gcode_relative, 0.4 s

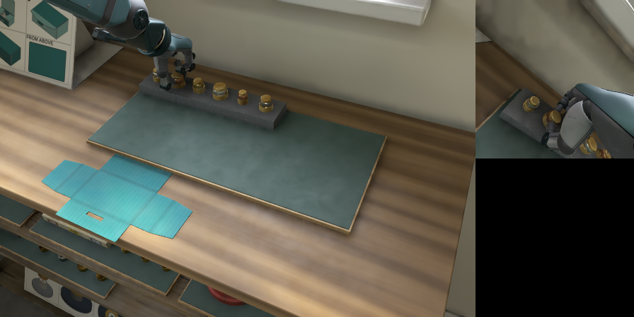R 686 71 40, 0 0 -100, 100 9 0, 12, tips 17 28 107, 17 65 108, 6 44 68. Camera 170 -525 584, 53 46 -71, 62 -79 -5

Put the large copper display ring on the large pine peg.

G91 G1 X-0.8 Y0.0 Z16.1 A0.0 B0.0 C0.0 S17.4
M100 (thumb) 0.1 -6.2 0.8
M100 (index) -1.1 8.3 1.5
